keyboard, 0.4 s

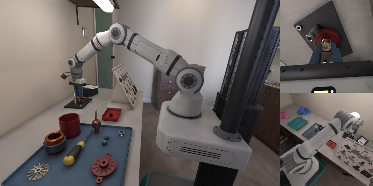R -406 322 850, 0 100 0, -90 0 43, 23. Base. Camera 1164, 2 31 95, 100 -6 0

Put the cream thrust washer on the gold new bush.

> f5 s1 x4
